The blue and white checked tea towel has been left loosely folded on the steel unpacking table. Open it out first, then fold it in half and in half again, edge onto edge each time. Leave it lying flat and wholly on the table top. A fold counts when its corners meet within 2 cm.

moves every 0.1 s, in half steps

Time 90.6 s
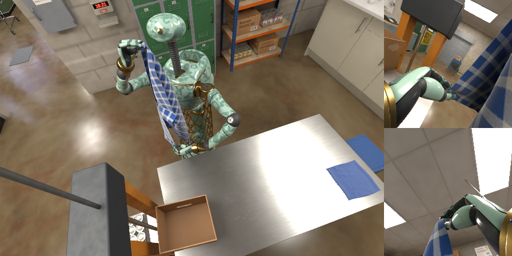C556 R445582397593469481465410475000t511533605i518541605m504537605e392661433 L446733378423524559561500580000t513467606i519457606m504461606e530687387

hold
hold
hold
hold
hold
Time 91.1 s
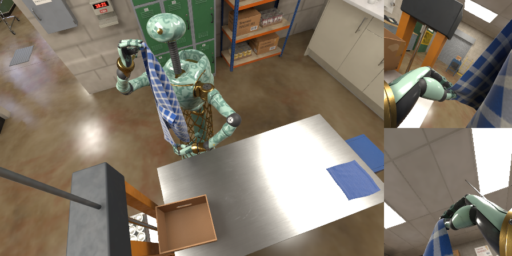C556 R445582397593469481465410475000t511533605i518541605m504537605e392661433 L446733378423524559561500580000t513467606i519457606m503462606e530687387

hold
hold
hold
hold
R494502502501502502500 L503486497496496495500
R489502499501506504500 L507472489492490494500
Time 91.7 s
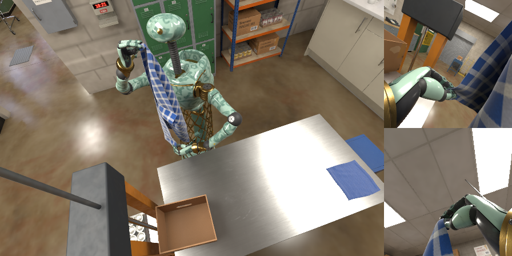C556 R444582396593470480466410475000t511533605i518541605m504537605e391661434 L447731377422527556559501581000t513467606i519457606m503462606e531686387

R484500500502510506500 L509460482489486491500
R480500498504512507500 L512450477486484486500
R478502495505514509500 L514442473484482484500
R475504492505514509500 L516438469483480483500
R475502492505514509500 L514436467482478484500
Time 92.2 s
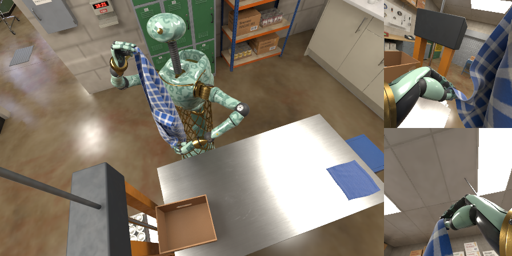C556 R439583393592478468470408476000t511533605i518541605m504537605e386657439 L450717368419545537544505589000t513467606i519457606m503462605e540679395

R475502492505516509500 L514436467482478484500
R475504492505516509500 L516434466482478484500
R474502491505516512500 L517428465482478484500
R475502492505516512500 L518432469482478484500
R479504494505514509500 L517438470480478485500e499470514
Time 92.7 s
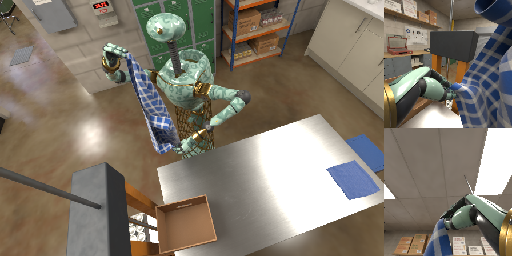C556 R432584389588489453475406475000t511533605i518541605m504537605e383652446 L455699357422562511526516595000t513467605i519457606m503462605e541663401

R479504494504514507500 L515442472481480487500e511516504
R480510488505516509500 L524444472483480486500e514536498
R482518481506518510500 L538442471483478483500e510526499
R484526477506518510500 L547442469482476481500e507518499
R484532477505518512500 L552444469480476483500e506514501
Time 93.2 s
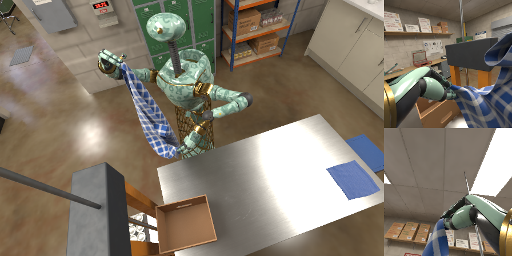C556 R426589382580500440480406474000t511533605i518541605m504537605e382649450 L465684346433573485510529595000t513467605i519457606m503462605e544669403

R482536476506520513500 L558448470480476483500e503510500
R484538474507520512500 L560450468479474481500e502508499
R485538473506520510500 L561450470479474481500e496502495
R487540472505520512500 L562450469479476481500e496500495
R487540472506518513500 L561450467479476481500e495496494
